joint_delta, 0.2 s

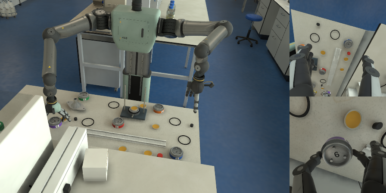R joints 84 46 -124 73 -52 6 -1, 554 -405 74, 0 -1 -100, -53 85 -1, 75, tips 0 -50 145, 23 87 141, 0 43 146, -23 87 141. L joints 128 65 -131 104 -80 14 -45, 483 430 334, 0 -1 -100, 98 18 0, 126, tips 0 76 145, 23 -74 147, 0 -74 147, -23 -74 147. Torso joints 882. Base. Camera 1661 288 1162, -81 -9 -58, -16 98 7

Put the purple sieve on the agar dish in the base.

R534526518618459455546485t500522498i500494503m500467493r500494503 L499499500499501500500500 B500500500
